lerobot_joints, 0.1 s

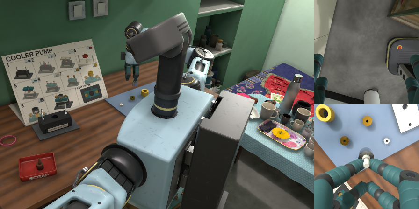R joints 77 87 -64 101 -89 103 66, 409 -467 173, 0 -1 -100, -62 78 -1, 3, tips 18 -9 131, 19 10 131, -19 5 130, -19 -6 130. L joints 30 119 -26 111 -64 88 -83, 337 471 221, 0 0 -100, 0 -100 0, 112, tips 19 66 131, 19 -66 131, -19 -66 131, -19 66 131. Torso joints 635. Base. Camera -160 576 811, 32 -78 -55, -89 -44 11
{"right_j1.pos": 76.9, "right_j2.pos": 86.7, "right_j3.pos": -64.1, "right_j4.pos": 100.6, "right_j5.pos": -89.0, "right_j6.pos": 103.0, "right_j7.pos": 65.5, "right_grip.pos": 3, "right_thumb_x.pos": 18.5, "right_thumb_y.pos": -9.3, "right_thumb_z.pos": 130.6, "right_index_x.pos": 18.6, "right_index_y.pos": 9.7, "right_index_z.pos": 131.1, "right_middle_x.pos": -18.6, "right_middle_y.pos": 5.4, "right_middle_z.pos": 130.2, "right_ring_x.pos": -18.6, "right_ring_y.pos": -5.7, "right_ring_z.pos": 130.0, "left_j1.pos": 30.1, "left_j2.pos": 119.1, "left_j3.pos": -26.0, "left_j4.pos": 111.2, "left_j5.pos": -64.1, "left_j6.pos": 87.7, "left_j7.pos": -83.3, "left_grip.pos": 100, "left_thumb_x.pos": 18.6, "left_thumb_y.pos": 66.1, "left_thumb_z.pos": 131.0, "left_index_x.pos": 18.6, "left_index_y.pos": -66.1, "left_index_z.pos": 131.0, "left_middle_x.pos": -18.6, "left_middle_y.pos": -66.1, "left_middle_z.pos": 131.0, "left_ring_x.pos": -18.6, "left_ring_y.pos": 66.1, "left_ring_z.pos": 131.0, "t1.pos": 635.1, "forward.pos": 0.0, "left.pos": 0.0, "turn_left.pos": 0.0}

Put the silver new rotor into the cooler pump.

{"right_j1.pos": 82.9, "right_j2.pos": 77.5, "right_j3.pos": -69.0, "right_j4.pos": 99.6, "right_j5.pos": -89.6, "right_j6.pos": 104.0, "right_j7.pos": 80.4, "right_grip.pos": 0, "right_thumb_x.pos": 18.5, "right_thumb_y.pos": 0.3, "right_thumb_z.pos": 126.8, "right_index_x.pos": 18.6, "right_index_y.pos": -6.9, "right_index_z.pos": 123.1, "right_middle_x.pos": -18.6, "right_middle_y.pos": -8.4, "right_middle_z.pos": 123.3, "right_ring_x.pos": -18.6, "right_ring_y.pos": 8.1, "right_ring_z.pos": 123.2, "left_j1.pos": 29.8, "left_j2.pos": 119.5, "left_j3.pos": -26.0, "left_j4.pos": 111.2, "left_j5.pos": -63.8, "left_j6.pos": 87.2, "left_j7.pos": -83.5, "left_grip.pos": 100, "left_thumb_x.pos": 18.6, "left_thumb_y.pos": 66.1, "left_thumb_z.pos": 131.0, "left_index_x.pos": 18.6, "left_index_y.pos": -66.2, "left_index_z.pos": 131.0, "left_middle_x.pos": -18.6, "left_middle_y.pos": -66.2, "left_middle_z.pos": 131.0, "left_ring_x.pos": -18.6, "left_ring_y.pos": 66.2, "left_ring_z.pos": 131.0, "t1.pos": 635.6, "forward.pos": 0.1, "left.pos": 0.0, "turn_left.pos": 0.0}
